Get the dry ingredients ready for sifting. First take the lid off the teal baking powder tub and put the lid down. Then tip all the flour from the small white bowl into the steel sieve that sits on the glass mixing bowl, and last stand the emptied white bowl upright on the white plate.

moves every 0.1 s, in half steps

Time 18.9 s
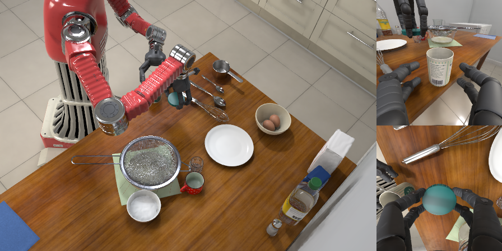C555 R522812495499600500555501417050t519467646i518533646m482535646r482466646e466765437 L499826530502524403400500498078t518547646i518453647m482453646r482547647e460844651

R515526485499536497500i504466488m504463487r504536488 L496470542
R508534490498536499500i504465488m504463487r504536488 L498464547e500494532
R504538495500536500500i504465488m504463487r504536488 L497462549
R501540498500536500500i504465488m504463488r504536488 L498458553
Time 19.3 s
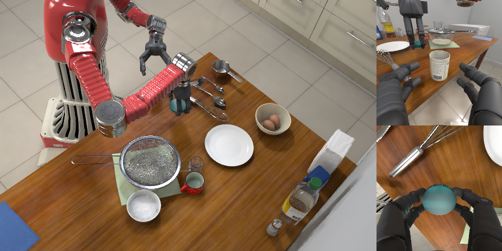C555 R524820493500600500531500405050t519467646i518533646m482535646r482466646e465768437 L499819540502524403400500497078t518547646i518453647m482453646r482547647e460842658

R498540499501536498500i504465488m504463487r504536488 L497454555
R497542501500534500500i504465488m504463487r504536488 L498454553
R498542499500534500500i504465488m504463487r504536488 L498454551
R499538502500528500500i504466488m504463487r504536488 L498460547
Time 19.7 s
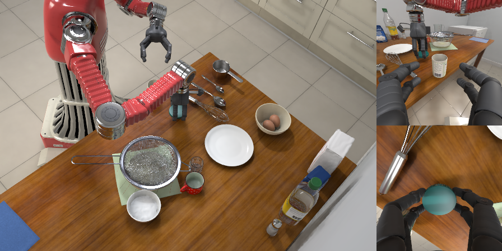C555 R524830493500600500506500400050t519467646i518533646m482535646r482466646e465771437 L499810551503525403400500497078t518547646i518453647m482453646r482547647e461839667

R497532501501520498500i504466488m504463487r504536488 L498464542
R497526501501510498500i504465488m504463487r504536488 L497466538
R498520499i504465488m504463487r504536488 L498468536
R500514500i504465488m504463487r504536488 L498472532
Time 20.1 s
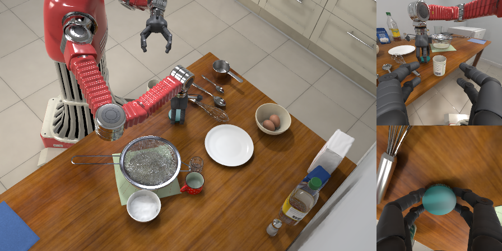C555 R524836493500600500500500400050t519467646i518533646m482535646r482466646e464773437 L499804559502524403400500497078t518547646i518453647m482453646r482547647e462835674

R500508500t499515497i502478495m502477495r502523495 L499476523
R498504499t500503500i500496500m500496500r500504500 L499486513
Rt500499500i500501500m500501500r500499500
hold
Rt500500499
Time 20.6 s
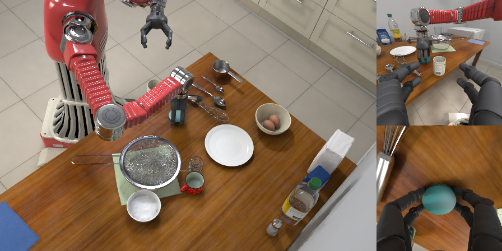C555 R524837493500600500500500400054t519465646i518535646m482537646r482464646e464773437 L499802561502524403400500498078t518547646i518453647m482453646r482547647e463833677

Rt500500499i500500499m500501500r500499500
Rt500497500i500503500m500504500r500497500
Rt500492500i500509500m500508500r500492500
Rt499488501i500512500m500512500r500489500 L498496499
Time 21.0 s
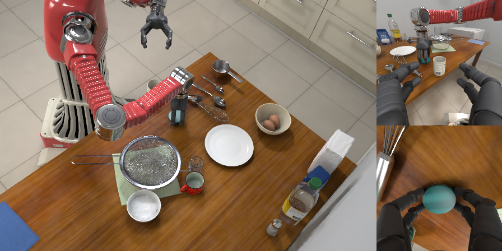C555 R524837493500600500500500400061t519461646i518538646m482540646r482461646e464773437 L499802561502524403400500498078t518547646i518453647m482453646r482547647e463833677

Rt499492501i500509500m500512500r500493500
Ri500504500m500510500
Rm500503500
Rm500497500
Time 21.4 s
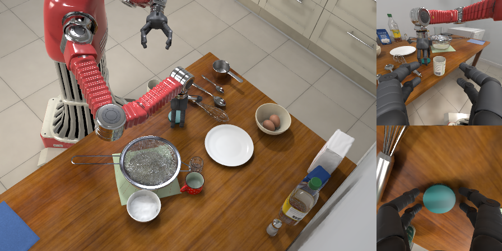C555 R524837493500600500500500400077t518453647i518546646m482550646r482454646e464773437 L499802561502524403400500498078t518547646i518453647m482453646r482547647e463833677

Rm500495500
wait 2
R500478500e506488502
R500458500500502500500
R498440499501510498500
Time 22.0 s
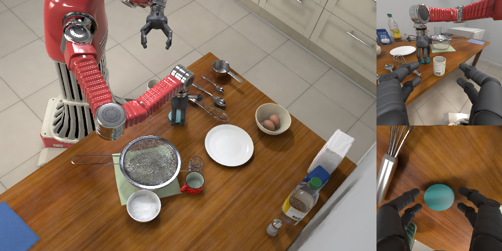C555 R524833493500600500499500400077t518453647i518546646m482547646r482454646e464771437 L499802561502524403400500498078t518547646i518453647m482453646r482547647e463834677

R497432501504518495500
R498420499507526494500
R499412497509530493500
R495410491509534493500
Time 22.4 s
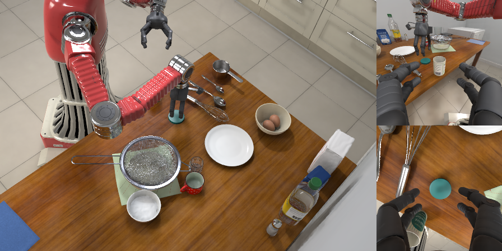C555 R524820493504600503485504401077t518453647i518546646m482547646r482454646e461767435 L499802561502524403400500498078t518547646i518453647m482453646r482547647e463834677

R490418483509536493500t500501500i500498500m500498500r500502500
R482430465510536491500t500504500i500494500m500494500r500506500
R474444442510536491500t500508500i500491500m500491500r500509500
R465466421509532493500t500510500i500489500m500489500r500511500
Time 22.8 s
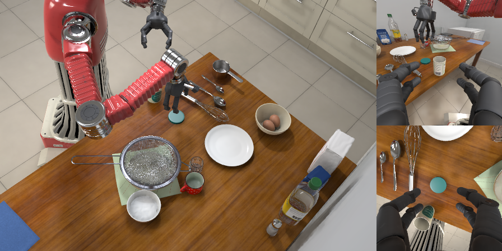C555 R521803486513599509458514410069t518457647i518542646m482542646r482458646e450763431 L499802561502524403400500498078t518547646i518453647m482453646r482547647e463834677

R461484406509530493500t500511500i500488500m500488500r500512500
R457494398509528493500t500511500i500488500m500488500r500512500
R456496397507526494500t500511500i500490500m500489500r500510500
R457496398507528494500t500507498i500491498m500491498r500509498e397492499
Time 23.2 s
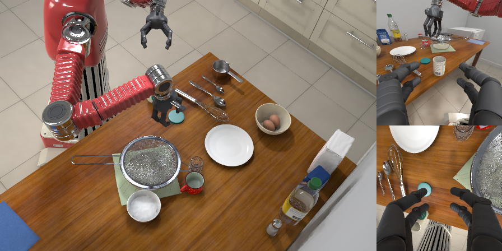C555 R513801466520597512441522422042t518470647i518529646m482529647r482471646e426760428 L499802561502524403400500498078t518547646i518453647m482453646r482547647e463834677

R456496396507528494500t500501500i500500501m500499500r500501500
R457496400507526494500t500502500i500499500m500499500r500501500
R456498397507528494500t500508499i500490498m500490498r500510498
R457498400507526494500t500501500i500499500m500500501r500500501
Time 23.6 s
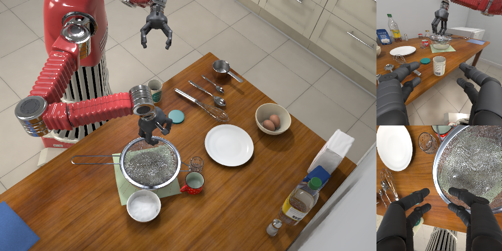C555 R505801447526596512430528435037t518474646i518526646m482526646r482474646e407758430 L499802561502524403400500498078t518547646i518453647m482453646r482547647e463833677

R457498398507526494500t500504499i500494499m500495499r500505499
R458498396507528494500t500497501i500505502m500505502r500495502e451504514
R457498398507528494500i500503501m500503501r500497501e455508514
R457496398507528494500e460506514
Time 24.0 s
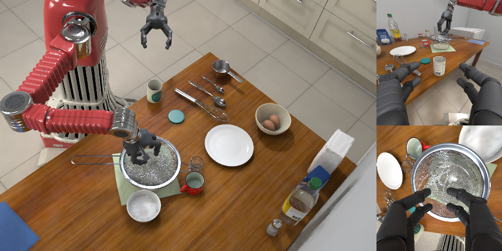C555 R495802423534593512419535454031t518476646i518523646m482524647r482476646e396759433 L499802561502524403400500498078t518547646i518453647m482453646r482547647e463833677

R456496397507528494500e469504511
R457496400507526494500
R460498403505526493500
R462498409505524493500
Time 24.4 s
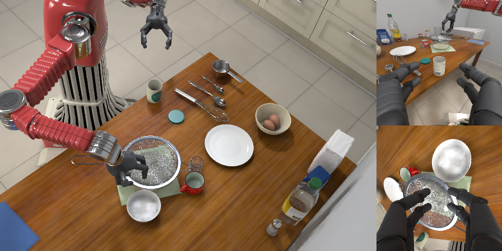C555 R486801401540591509413541472033t518475647i518525646m482525647r482475647e391759435 L499802561502524403400500498078t518547646i518453647m482453646r482547647e463833677

R465498421504522495500
R472496432503518497500e505506498
R477496445503516497500
R487498469
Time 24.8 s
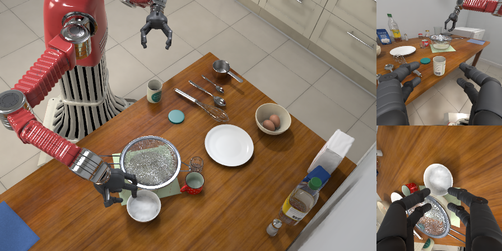C555 R480801387544589507412545486033t518475647i518525646m482525647r482475647e392760435 L499802561502524403400500498078t518547646i518453647m482453646r482547647e463834677

hold
hold
hold
hold
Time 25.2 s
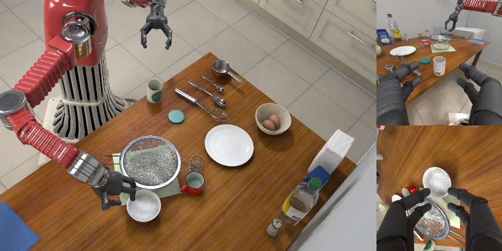C555 R479802385544589506412545487033t518475647i518525646m482525647r482475647e392760435 L499802561502524403400500498078t518547646i518453647m482453646r482547647e463834677

R500512500
R500528500
R501542498
R501548498
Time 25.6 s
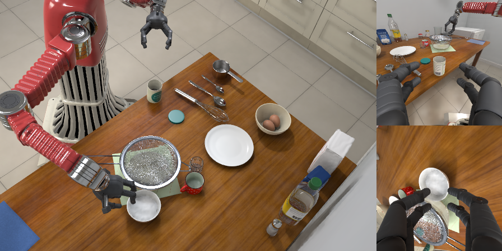C555 R479809385544589506412545487033t518475647i518525646m482525647r482475647e391760435 L499802561502524403400500498078t518547646i518453647m482453646r482547647e463834677

R501558498
R502564501e500516500
R504554502e503514499
R506538500e505512498
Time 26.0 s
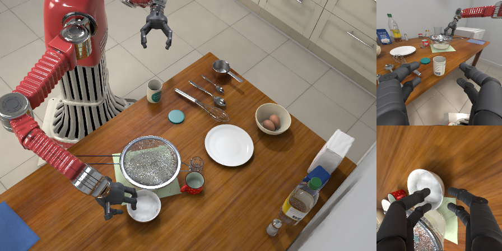C555 R480821385544589506412545487033t518475647i518525646m482525647r482475647e392763435 L499802561502524403400500498078t518547646i518453647m482453646r482547647e463834677

R504528500
R504524502
R504520502
R506514502
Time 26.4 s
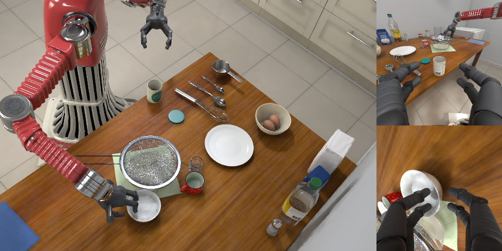C555 R481826385544589506412545487033t518475647i518525646m482525647r482475647e393764434 L499802561502524403400500498078t518547646i518453647m482453646r482547647e463833677

R503506499
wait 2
Rt500502500i500498500m500498500r500502500
Rt500505500i500495500m500494500r500505500
hold
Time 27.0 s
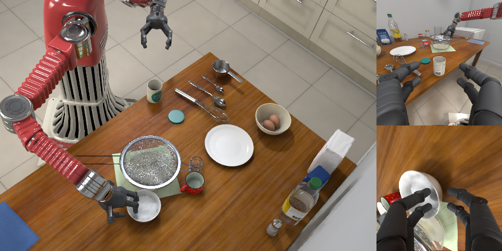C555 R482827385544589506412545487030t518477647i518523646m482523647r482477647e393764434 L499802561502524403400500498078t518547646i518453647m482453646r482547647e463833677

R499498502t500505500i500495500m500494500r500505500
Rt500505500i500495500m500494500r500505500
Rt500505500i500495500m500494500r500505500
Rt500505500i500495500m500494500r500505500
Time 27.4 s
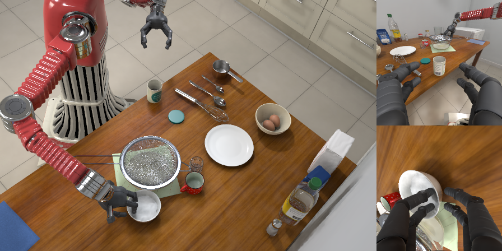C555 R482827385544589506412545487018t518484647i518517647m482516647r482483647e393764434 L499802561502524403400500498078t518547646i518453647m482453646r482547647e463833677

Rt500505500i500495500m500494500r500506500
Rt500505500i500495500m500494500r500506500
Rt500505500i500495500m500494500r500506500
Rt500505500i500495500m500494500r500506500
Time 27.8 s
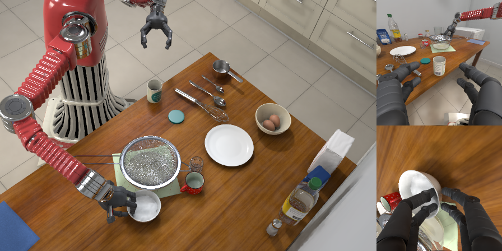C555 R482827385544589506412545487007t518489647i518512647m482510647r482489647e393764434 L499802561502524403400500498078t518547646i518453647m482453646r482547647e463833677

Rt501500500i500495500m500494500r500506500
Ri500495500m500498499r500501499
Ri500495500m500499499r500500499
Rt500515494i500483492m500481490r500520490
Rt500526486i500469480m500466479r500536478
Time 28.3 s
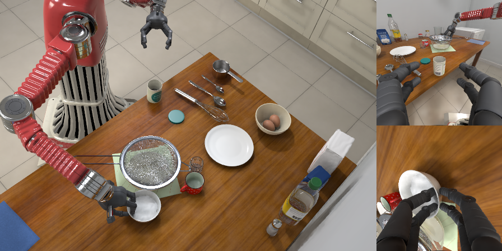C555 R482827385544589506412545487001t519490647i518507647m482506647r482490647e393764434 L499802561502524403400500498078t518547646i518453647m482453646r482547647e463833677

Rt500526486i500469479m500466478r500537477
R498494499t500524486i500469479m500467478
R499492493t500524485i500469478m500466477r500536476
R499488487t500525485i500468477
